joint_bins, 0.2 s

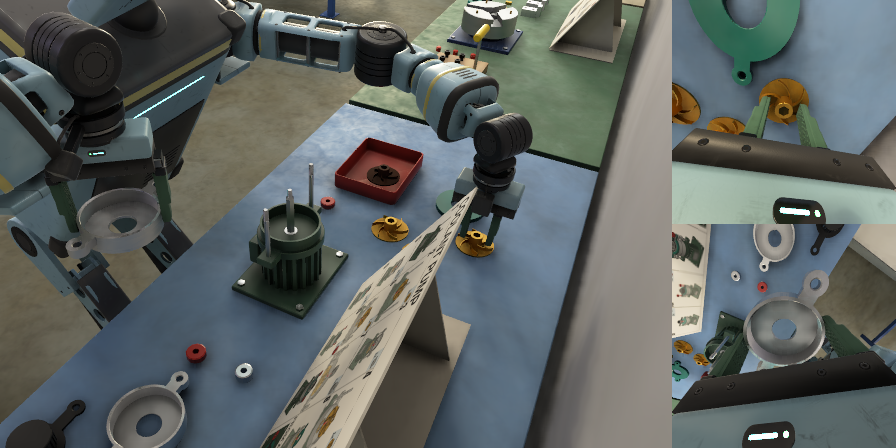R joints 141 63 -71 134 -56 109 128, 315 -260 259, 0 0 -100, -76 -65 0, 99. L joints 118 20 -96 50 94 -84 -59, 673 213 26, 0 -1 -100, 100 2 0, 38. Torso joints 367. Base. Camera 793 -614 707, -34 68 -65, 88 47 3

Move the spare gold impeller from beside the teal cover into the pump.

128 128 128 128 128 128 128 208 128 128 128 128 128 128 128 7 128 128 128 128
